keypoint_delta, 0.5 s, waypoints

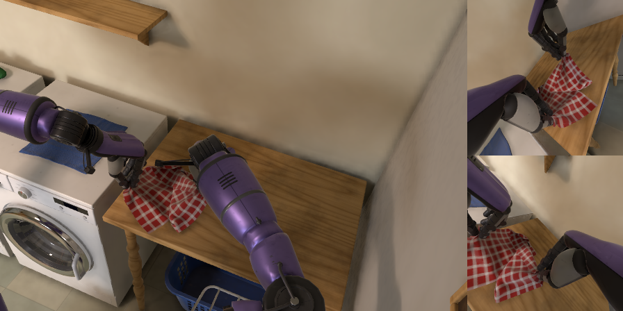R -10 1059 915, 0 100 0, 8 0 100, 0, tips 24 71 217, 38 92 221, 8 87 218, -22 88 213, -48 92 191. L -265 1111 953, 0 100 0, -80 0 -59, 0, tips 26 -66 219, 36 -90 221, 6 -90 220, -22 -88 212, -48 -92 191. Camera 1222, 7 70 71, 100 -9 0

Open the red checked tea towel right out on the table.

R511496497500499500499499500t505523492i498481493m500497499l501501500 L502493500498501503499501502t503470490i499517494m501507497r500500500l500500500
